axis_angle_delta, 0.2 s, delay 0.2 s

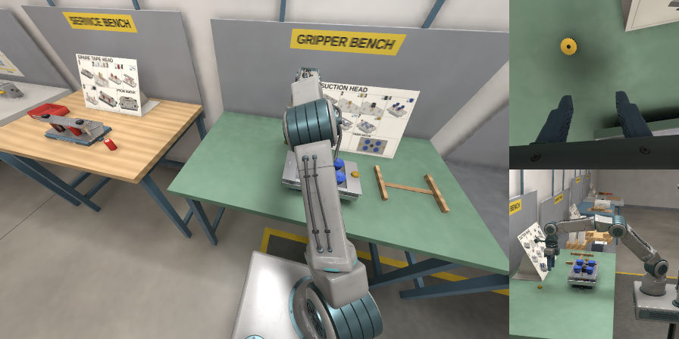R 665 147 124, 0 0 -100, -9 -100 0, 47. Base. Head 14 49. Camera -1 170 589, 64 16 -75, 25 -97 0

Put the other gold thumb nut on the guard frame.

position: 4.9 2.9 -5.5; rotation: -0.03 -0.05 1.00 4.6
base: 0.0 0.0 0.0
head: -0.1 0.0
